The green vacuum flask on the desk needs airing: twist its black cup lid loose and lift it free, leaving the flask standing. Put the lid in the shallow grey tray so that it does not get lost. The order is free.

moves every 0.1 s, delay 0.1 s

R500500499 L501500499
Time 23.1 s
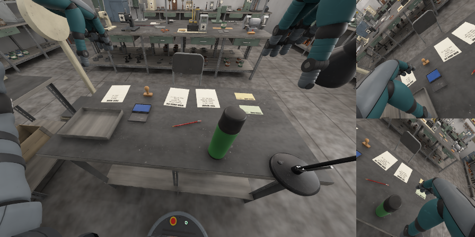C547 R546518304500600500510500600096t515488623i521606624m504606625r487607622l472604602e586493232 L443528340501600501491502400096t515512623i521394624m504394625r487393622l472396602e413532288

R503504500500500503500 L508501497500504500500e500499500
R508511501501499507500 L519503495500511499500e498498498
R517522504502499514500 L535506493500521498500e498497497
R525532507503499520500 L551510491500530497500e503499502
R530539508503499524500 L560511491500534497500e512503511
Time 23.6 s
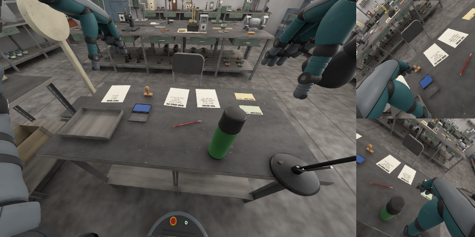C547 R551527306480598502508499600096t515488623i521606624m504606625r487607622l472604602e599505231 L458531338504600500462502408096t515512623i521394624m504394625r487393622l472396602e413531288

R530543508503501527500 L562512491500536497500e521507517
R526542506503504527500 L561512491499536497500e527508520
R522540504503506526500 L560512491499536497500
R517538501504507524500 L560511490499535498500
R512537498505509523500 L559513489499535499500
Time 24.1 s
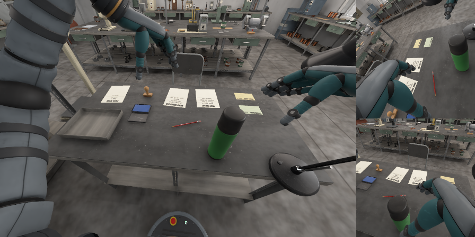C547 R562550310436576511516499599096t515488623i521606624m504606625r487607622l472604602e614548227 L492538334506600495412503452096t515512623i521394624m504394625r487393622l472396602e428534299

R508536496506510522500 L559513487500536499500
R504536495506510521500e473580482 L557514484501536499500
R501539495507509522500e462570475 L556516481502535500500
R500543496508507523500 L555517479503535500500
R500547498508504524500 L553517478504535499500
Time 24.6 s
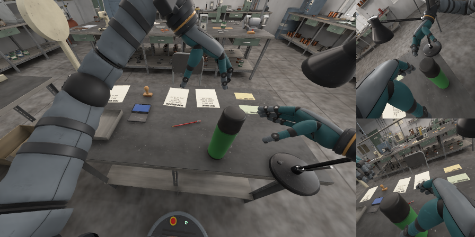C547 R564570309414540532534497594096t515488623i521606624m504606625r487607622l472604602e596592216 L525546326501600493402503518096t515512623i521394624m504394625r487393622l472396602e458535304

R501549500507502524500 L549517478504533499500e554489488
R500542501505500520500 L539514481504526499500e543485485
R500529500504500514500 L525509486503518499500e532489487
R499515500502500507500 L512505492502510499500e519494491
hold
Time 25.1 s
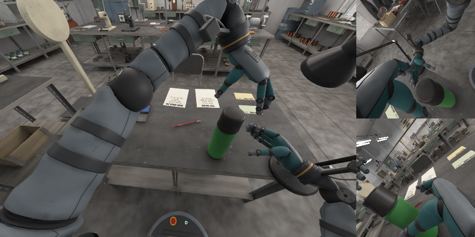C547 R564589310407508536536500593096t515488623i521606624m504606625r487607622l472604602e574607211 L544553318500600498419501558096t515512623i521394624m504394625r487393622l472396602e478530298

R499500499500499500500 L499500499500500499500
hold
hold
hold
hold
L498500498
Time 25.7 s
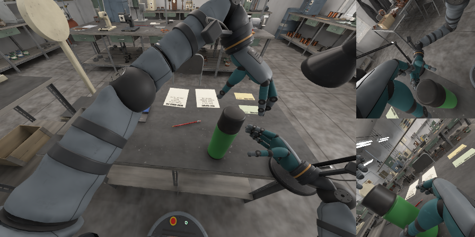C547 R564589310407507535535500594096t515488623i521606624m504606625r487607622l472604602e575607211 L544553318501600498419502558096t515512623i521394624m504394625r487393622l472396602e478530298

L497499497
L496499497
hold
R499499499
hold
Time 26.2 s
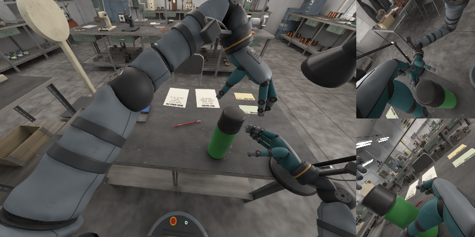C547 R564588310407508535535500594096t515488623i521606624m504606625r487607622l472604602e575607211 L543553318501600498419502558096t515512623i521394624m504394625r487393622l472396602e477530298

R497499499 L499501498t500498501i500502501m500503500r500503500l500502501
R487500502 L499505498t500495501m500501500r500504500l500503502
R476501507 L498511498t500482504i500509503m500505501l500502501
R466502511 L497516498t500499501i500502501m500502500e492507505
R460502514 L498520498e490505505
R461502513 L498519498e492505504
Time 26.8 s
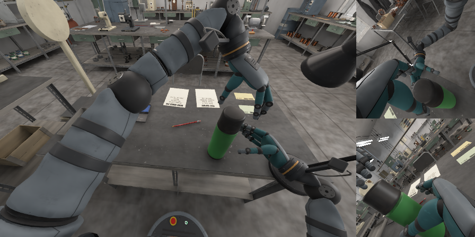C547 R553589314407508535535500594096t515488623i521606624m504606625r487607622l472604602e571609213 L543558317501600498419501558089t515503626i521400626m504398626r488397622l472400605e474533300

R465501511 L499517497e494504503
R474501507 L499512497e496502501
R484501504 L499507498e499501500
R492500501 Le500501500
hold
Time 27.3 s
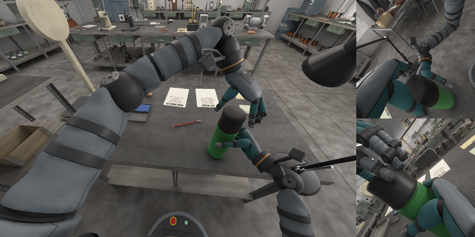C547 R539589319407507535535500594096t515488623i521606624m504606625r487607622l472604602e567611216 L544565317501600498419502558095t515508624i521399626m504398625r488397622l472400605e471533301

hold
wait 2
R499500499
R499501499
hold
L499500498
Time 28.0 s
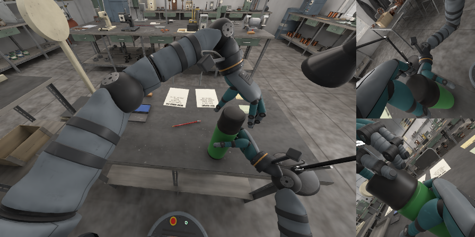C547 R539590319407508535535500594096t515488623i521606624m504606625r487607622l472604602e567611216 L544565317501600498419502558095t515508624i521399626m504398625r488397622l472400605e471534301

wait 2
R498500499t500502501m500497500r500497500l500498501 Lt500497500i500499500m500503500r500503500l500503502
R497500500t500508501m500492500r500492500l500494503 L498501499t500492500i500505499m500508500r500508500l500508504
Rt500511501m500488500r500488500l500492504 Lt500488500i500509500m500512500r500512500l500511504e500496499
Rt500512500m500488500r500488500 L498501499t500489500i500510499m500512500r500512500
R498500499t500512500m500488500r500488500l501496502 Lt500489500i500510500m500512500r500512500l500509501
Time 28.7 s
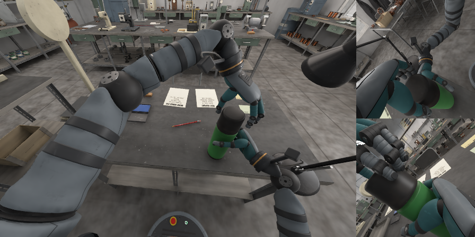C547 R538590319407508535535500594086t515499624i521606624m504595625r488595622l472597606e567611216 L544566317501600498419502558074t516497624i521408626m504409625r488409622l472411609e471533301

Rt500512500m500488500r500488500l501495502 L499501498t499501500i500511500m500512500r500512500l500512500e501497499
Rt500514500m500488500r500488500l500498501 Lt499499500i500502500m500500499r500508500l500509500e501495499
R498499499t500513500m500488500r500488500l500504498 L498501499t500480499i500506500m500501499r500501500l500497500
Rt500499500m500488500r500501500 L498501499t502459494i500512499m500504499r500497500
Rt500499500i500499500m500498500r500505500l500502499 Lt504449488i499522498m500511499
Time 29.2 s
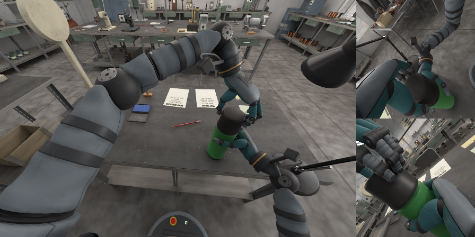C547 R538591319407508535535500594066t515511624i521606624m504578626r487583622l472599605e567611216 L543567317501600498419502558066t515494624i521412625m504413625r488418622l472416609e470532301

Rt501517498i500491503m500498499l500502499 Lt504453489i499524498m500513499
Rt503537492i499482504m500495497 Lt504454488i499529497m501518498r500503500l500503500
Rt504546486i499476504m500490497r500496500l500501500 Li499530496m501519497
Rt503541487i499476504m500490497r500494500
Rt503541488r500496500l500499501
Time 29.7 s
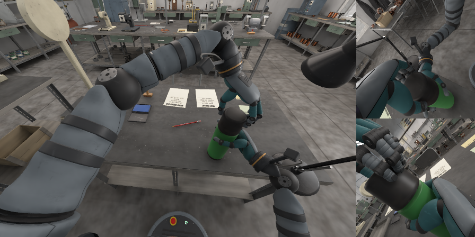C547 R538591319407507535535501594058t515515623i521601626m504576625r487584622l472601604e567611216 L544567317501600498419502558065t515492624i521411625m504412625r488419622l472418609e470532301

R500499499i499479503r500504500l500497501
R500499499i499480503l500498501
Rt504542488l500501500
Rr500497500l500491504
Ri500481503m500493498r500494500l500499501
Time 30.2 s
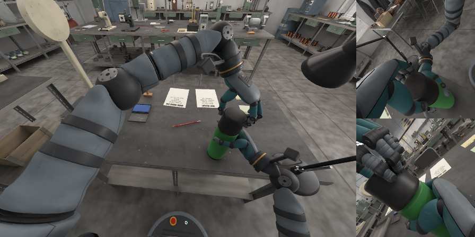C547 R538591319407507535535501594058t515514623i521600626m504576625r487587622l472598605e567611216 L544567317501600498419501558065t515492624i521411625m504412625r488419622l472418609e471532301

Rr500495500l500497501
Rr500503500l500498501 Le502508501
Le503513502
Le504514502
L499501498500498500500
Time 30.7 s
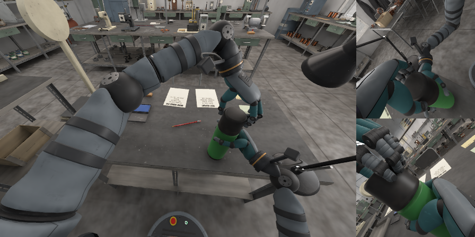C547 R538591319407507535535500594058t516514623i521599626m504575625r487587622l472597606e567611216 L544566317501600498419502558065t515492624i521411625m504412625r488419622l472418609e471535302

Ri499483503r500496500l500498501 L499501498500489500500e491508504
L498501499500479500500t505453487m501518497
L498501500500467499500t508453487r500506499
Rt503541489i500482503r500504500 L498501500500458499500t514453487i497528496
L498500501500453500500t520453488i496526497m498519497r500507499
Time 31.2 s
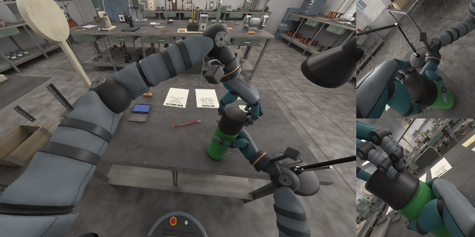C547 R538591319406507532532501595057t516515623i520601626m504575625r487584622l472598606e568611217 L543567316502600499402502519063t499491622i525415625m507411625r488416622l472418609e460536304

L498500503500450500500t527452488i495524497e480474495
Rr500496499l501498501 L498500503500449500500t530452487
L498500501500451501500
L500501498500452501500t508452486i497529496m500516497r500497501
Rt503541489i500482503r500504500l500498501 L500501497500450500500t499454488m501514498r500496501
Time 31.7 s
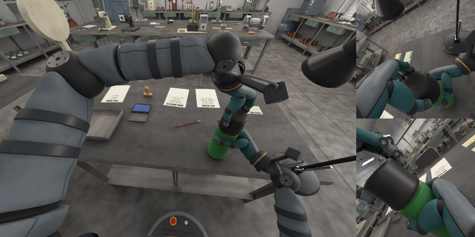C547 R539590319406507534534501594058t515515623i521600626m504575625r487583621l472598606e568611217 L542566317502600500423501436063t527491624i519411625m503414625r487423621l472418609e456521300

L500501497500447500500t496454488i500530496
L500501498500447500500t495454488r500502500e542488486
Rt502541489r500500501 L500501499500449500500t496454488r501504499
Rr500496500 L499501499500454501500
L498501499500465501500t499453487i501528497r500498500
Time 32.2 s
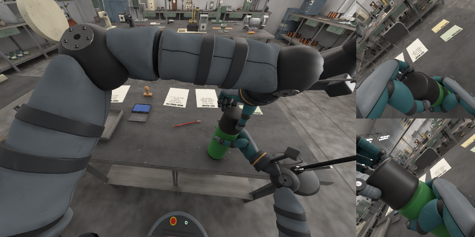C547 R538590320406507534535501594058t515515623i521601626m504576625r487587622l472598606e567611217 L542566316501600502505502400064t521492624i520412625m502414625r488422621l472418609e476515292

Ri500482503r500499500 L498501499500481500500
Rr500503500l500499501
Lt501453487m502515497r500503500
hold
Rr500499500l500498501 Lt500470496i499517499m501510499r500502500
L499500500t500495500i500503500m500502500r500499500
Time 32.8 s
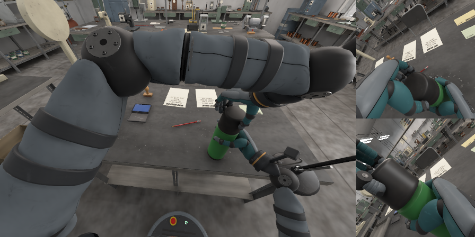C547 R538590320406507534535501594058t515515623i521601626m504576625r487587621l472598605e567611217 L542566316501600503522502402065t518492624i521412625m504413625r487421622l472418609e481515290

L499500500499500500500t500501500i500499500m499499500r500498500l500499500
L498499499i500498500m500498500r500497500l500498500
Ri500483503r500502500 L498499499500505500500t501500500i500497500m500497500r500496500l500497500
L499499499500518500500t500501500i500497500m500497500r500496500
L498499499500532500500t499506499i500493500m500493500r500490500l500493499
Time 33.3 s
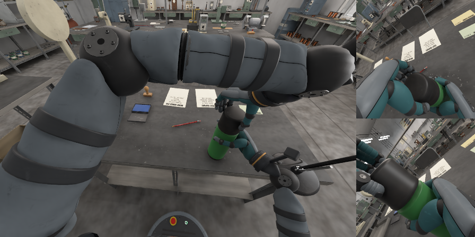C547 R538590320407507535535501594058t515515623i521601626m504576625r487587621l472599605e567611217 L542566316501600502509502400072t519496624i521408625m503410625r487417622l472415609e477515292

Rr500497500l500499501 L498499499500544500500t497512499i500492501m500489500r500486500l500489497e462504516
Rr500495500 L498499499500551500500t497514499i500488499m501485500r500486500l500486495e458511517
Rr500497500 L499499498500553500500t498511499r500488500l500488494e461520517
Ri500484503r500503500l500498501 L499500498500552500500t499505500r500491500l500492496e469526515
L499499499500549499500t500501500r500494500e479528513
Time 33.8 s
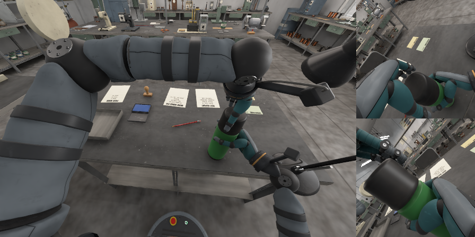C547 R538590319407508535535501594058t515515623i521601626m504576625r487585622l472599605e567611217 L542566316501600500426501433096t515512623i521395624m504394625r487398622l472398603e458522300

L499499500500546499500m500501500l500500501e489528511
Rr500498500 L498500500500545500500t500499500i500501500l500499500
Rr500495500l500499501 L498500499500545500500
L499500499501545500500l500499499
Rr500503500 L499500499501543500500
